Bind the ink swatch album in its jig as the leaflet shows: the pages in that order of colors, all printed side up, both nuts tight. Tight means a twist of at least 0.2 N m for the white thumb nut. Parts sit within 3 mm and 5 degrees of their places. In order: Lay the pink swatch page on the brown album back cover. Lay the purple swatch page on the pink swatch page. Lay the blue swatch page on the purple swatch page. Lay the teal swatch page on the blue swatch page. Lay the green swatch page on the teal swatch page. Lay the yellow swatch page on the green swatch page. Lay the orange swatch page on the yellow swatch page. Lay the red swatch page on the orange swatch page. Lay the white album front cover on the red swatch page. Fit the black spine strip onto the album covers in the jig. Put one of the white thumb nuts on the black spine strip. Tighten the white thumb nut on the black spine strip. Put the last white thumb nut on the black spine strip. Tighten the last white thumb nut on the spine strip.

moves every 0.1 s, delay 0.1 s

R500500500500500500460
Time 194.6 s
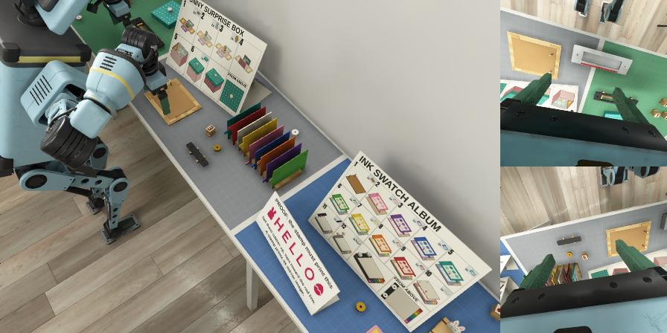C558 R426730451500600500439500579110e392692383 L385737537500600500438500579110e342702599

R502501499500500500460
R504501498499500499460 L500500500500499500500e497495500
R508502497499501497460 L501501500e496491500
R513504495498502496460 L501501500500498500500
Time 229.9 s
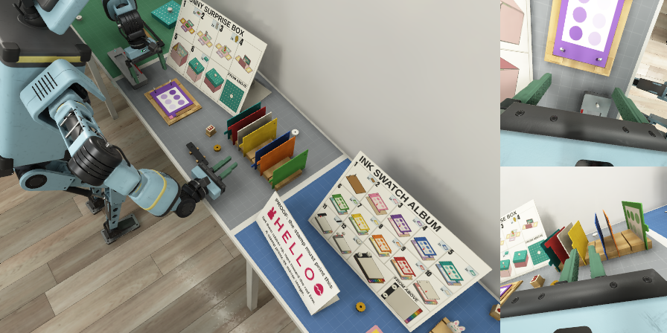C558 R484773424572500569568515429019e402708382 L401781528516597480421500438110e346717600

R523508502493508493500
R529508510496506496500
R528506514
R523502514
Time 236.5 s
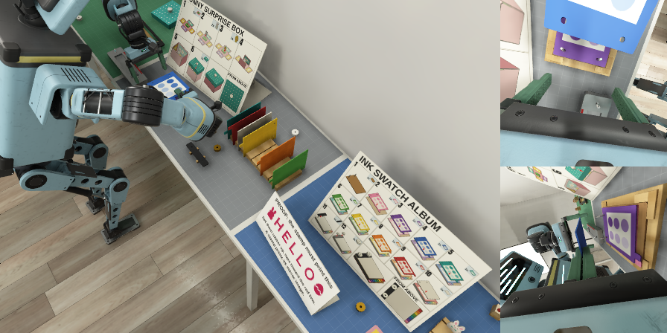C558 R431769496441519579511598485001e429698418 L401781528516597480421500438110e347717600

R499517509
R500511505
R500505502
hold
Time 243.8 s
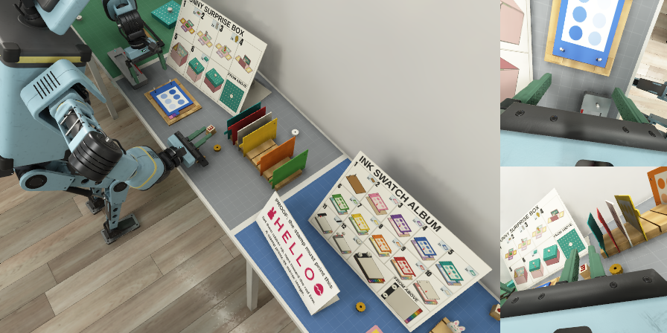C558 R462773454572500569565533432018e403705383 L401781528516597480421500438110e347717600

R508506499487507489500
R510506500488506490500
R518507506490504492500
R525507514492503494500
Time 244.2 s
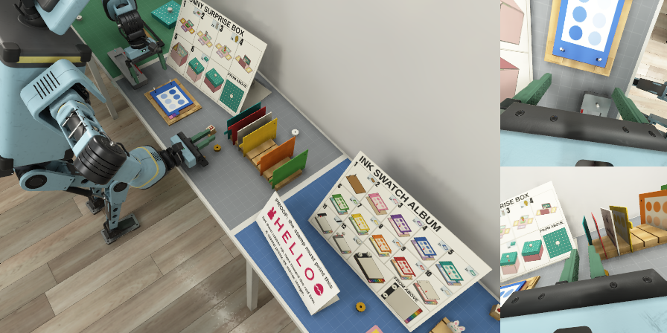C558 R465775454579500562562509422018e405709383 L401781528516597480421500438110e347717600

R525504516
R521501515
R518500513
R516500512
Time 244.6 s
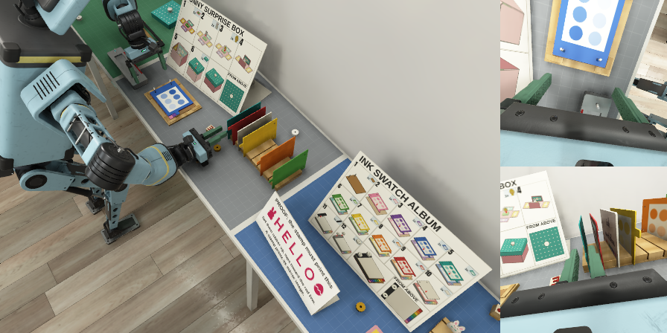C558 R475777460580500560560500420018e409717383 L401781528516597480421500438110e347717600

R513500510
R510500508
R507500505
R505500504
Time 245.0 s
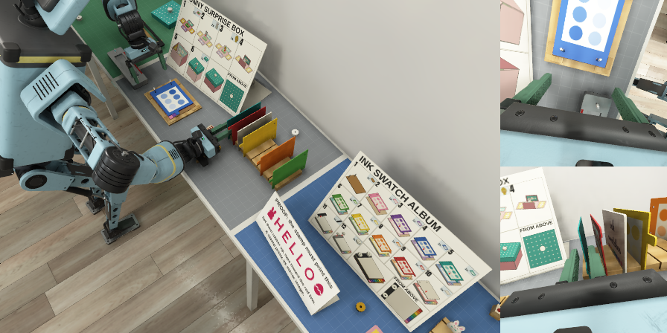C558 R481777464580500560560500420018e410722384 L401781528516597480421500438110e347717600

R503500502
hold
hold
hold
R500500500500500500482
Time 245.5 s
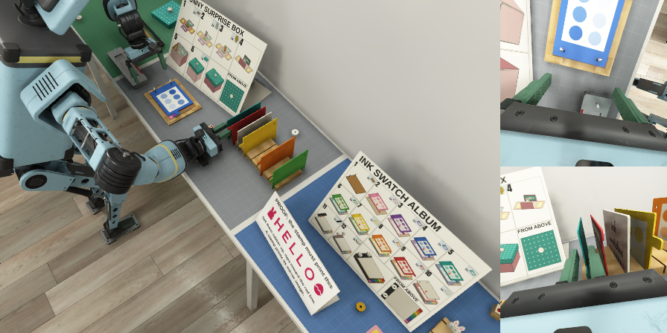C558 R482777465580500560560500420018e411723384 L401781528516597480421500438110e347717600

hold
hold
hold
hold
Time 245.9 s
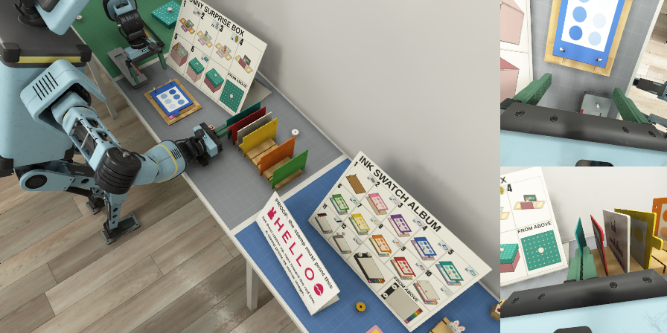C558 R482777465580500560560500420001e411723384 L401781528516597480421500438110e347717600

hold
R500496500
R499491500
R499483500
R499475499
